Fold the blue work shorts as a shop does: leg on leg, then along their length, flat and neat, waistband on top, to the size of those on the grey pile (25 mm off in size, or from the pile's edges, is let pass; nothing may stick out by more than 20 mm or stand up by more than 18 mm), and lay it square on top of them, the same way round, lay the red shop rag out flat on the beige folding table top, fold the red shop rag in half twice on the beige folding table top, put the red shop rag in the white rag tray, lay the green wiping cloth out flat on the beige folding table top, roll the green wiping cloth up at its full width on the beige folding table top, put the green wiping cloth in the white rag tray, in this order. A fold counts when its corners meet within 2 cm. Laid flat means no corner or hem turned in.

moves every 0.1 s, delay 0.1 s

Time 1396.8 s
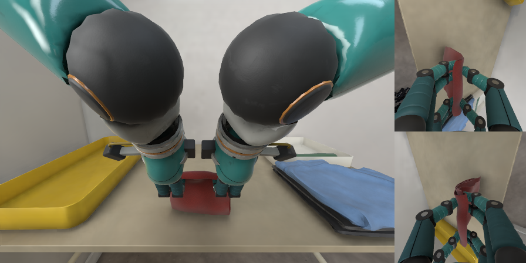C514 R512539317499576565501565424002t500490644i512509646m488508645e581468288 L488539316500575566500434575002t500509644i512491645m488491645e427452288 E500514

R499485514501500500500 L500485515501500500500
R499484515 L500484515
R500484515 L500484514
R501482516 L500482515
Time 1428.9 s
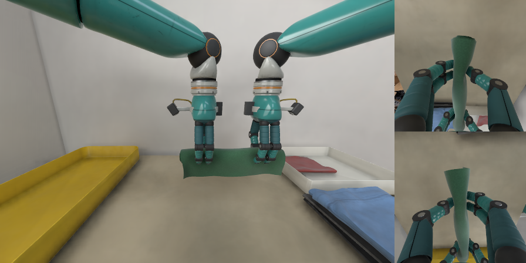C514 R540533328500600500499500400016t500482646i512516647m488515647e593459277 L504533328500600500502500600016t500517646i512484647m488485647e443460287 E500514

hold
R495501495 L494502495
R489503490 L489503490
R484505484 L484505485
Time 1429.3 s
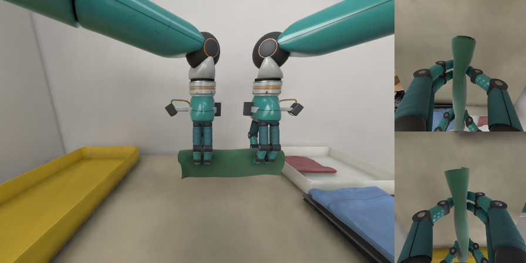C514 R538533327499600500499500400016t500482646i512516647m488515647e593459277 L502533326500600500502500600016t500517646i512484647m488485647e441459288 E500514

R481506479 L481506482
R481508478 L481507480
R483509479 L483508479
R485508480 L484508480
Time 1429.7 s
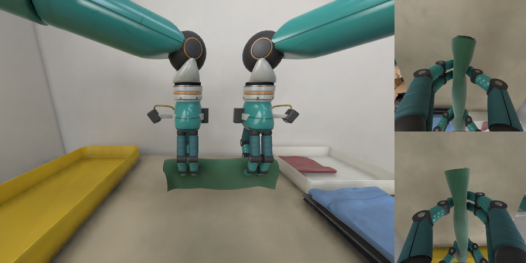C514 R530536318500600500499500400016t500482646i512516647m488515647e592460278 L495536318500600500502500600016t500517646i512484647m488485647e431458287 E500514

R486507480 L486508481e483496496
R488508480 L488509480
R490510480 L490508479
R492511479e498501501 L490510478
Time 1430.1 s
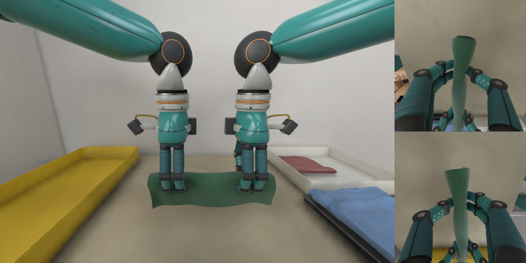C514 R524540309500600500499500400016t500482646i512516647m488515647e590462279 L489540309500600500502500600016t500517646i512484647m488485647e423457285 E500514

R493511478501500500500 L491510479501500500500
R493511478 L492511479
R494513477501500500500 L493512479
R495513479 L494513480501500500500
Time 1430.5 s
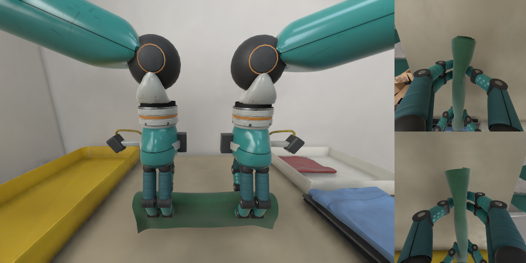C514 R521545299500600502499502400016t500482646i512516647m488515647e589463279 L485545300500600501502499600016t500517646i512484647m488485647e417458284 E500514

R495512481501500500500 L496512481
R497511485 L498511484501500500500
R498511489501500500500 L498511488501500500500e501502501
R499511493502500500500 L499511492502500500500
